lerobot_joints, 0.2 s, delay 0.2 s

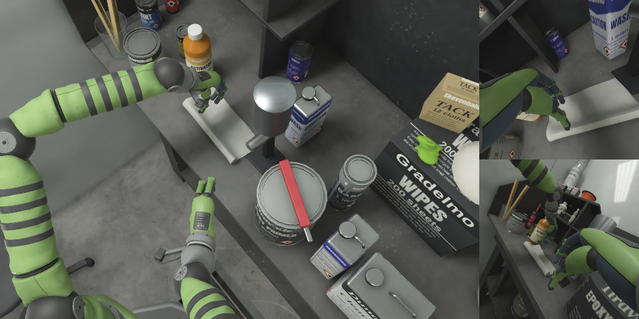R joints -24 33 31 123 -144 40 128, 493 228 151, 41 37 -83, 62 55 55, 36, tips 15 15 146, 23 66 144, 6 67 144. L joints -118 -40 -110 89 -72 52 26, 682 470 99, -6 0 -100, -99 -8 6, 37, tips 15 -15 147, 23 -66 144, 6 -67 143. Torso joints 501. Camera 344 -68 1182, 25 29 -92, 77 -64 0
{"right_j1.pos": -23.9, "right_j2.pos": 33.5, "right_j3.pos": 31.0, "right_j4.pos": 123.1, "right_j5.pos": -144.1, "right_j6.pos": 40.3, "right_j7.pos": 127.6, "right_grip.pos": 31, "right_thumb_x.pos": 14.7, "right_thumb_y.pos": 14.9, "right_thumb_z.pos": 146.5, "right_index_x.pos": 23.2, "right_index_y.pos": 66.3, "right_index_z.pos": 144.0, "right_middle_x.pos": 6.2, "right_middle_y.pos": 66.5, "right_middle_z.pos": 143.8, "left_j1.pos": -118.3, "left_j2.pos": -39.8, "left_j3.pos": -110.1, "left_j4.pos": 88.9, "left_j5.pos": -72.0, "left_j6.pos": 51.7, "left_j7.pos": 25.6, "left_grip.pos": 31, "left_thumb_x.pos": 15.1, "left_thumb_y.pos": -15.0, "left_thumb_z.pos": 146.6, "left_index_x.pos": 23.5, "left_index_y.pos": -66.5, "left_index_z.pos": 144.0, "left_middle_x.pos": 6.5, "left_middle_y.pos": -66.8, "left_middle_z.pos": 143.4, "t1.pos": 500.7}

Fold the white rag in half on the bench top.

{"right_j1.pos": -16.5, "right_j2.pos": 27.6, "right_j3.pos": 35.9, "right_j4.pos": 130.6, "right_j5.pos": -153.6, "right_j6.pos": 37.1, "right_j7.pos": 133.2, "right_grip.pos": 31, "right_thumb_x.pos": 14.8, "right_thumb_y.pos": 14.8, "right_thumb_z.pos": 146.5, "right_index_x.pos": 23.2, "right_index_y.pos": 66.2, "right_index_z.pos": 144.1, "right_middle_x.pos": 6.2, "right_middle_y.pos": 66.8, "right_middle_z.pos": 143.7, "left_j1.pos": -118.2, "left_j2.pos": -39.2, "left_j3.pos": -110.4, "left_j4.pos": 90.5, "left_j5.pos": -72.7, "left_j6.pos": 51.0, "left_j7.pos": 27.7, "left_grip.pos": 31, "left_thumb_x.pos": 15.4, "left_thumb_y.pos": -14.1, "left_thumb_z.pos": 146.6, "left_index_x.pos": 23.5, "left_index_y.pos": -66.2, "left_index_z.pos": 144.0, "left_middle_x.pos": 6.5, "left_middle_y.pos": -66.9, "left_middle_z.pos": 143.4, "t1.pos": 500.6}
